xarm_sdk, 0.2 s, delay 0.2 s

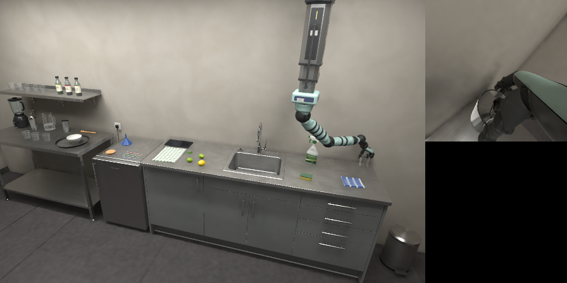R 485 -541 93, 13 7 -99, 48 -88 0, 92, tips 15 -7 124, 25 100 125, 5 100 125, -11 40 66, -27 37 60. Base. Camera -2067 -225 1172, 82 40 -40, 44 -90 1
arm.set_servo_cartesian([484.7, -541.5, 92.9, -180.0, -8.5, 28.6])
arm.set_gripper_position(817)
arm.move_thumb(15.2, -6.9, 124.5)
arm.move_index(25.4, 100.3, 125.3)
arm.move_middle(5.0, 100.5, 125.2)
arm.move_ring(-11.3, 40.3, 66.0)
arm.move_little(-27.0, 37.4, 59.9)
base.move(0.0, 0.0, 0.0)

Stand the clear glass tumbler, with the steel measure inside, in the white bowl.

arm.set_servo_cartesian([484.6, -541.5, 87.2, -180.1, -8.5, 28.6])
arm.set_gripper_position(801)
arm.move_thumb(15.2, -5.9, 124.5)
arm.move_index(25.4, 98.3, 125.3)
arm.move_middle(5.0, 98.5, 125.2)
arm.move_ring(-11.7, 40.2, 65.3)
arm.move_little(-27.2, 37.5, 59.4)
base.move(-0.1, 0.2, 0.0)
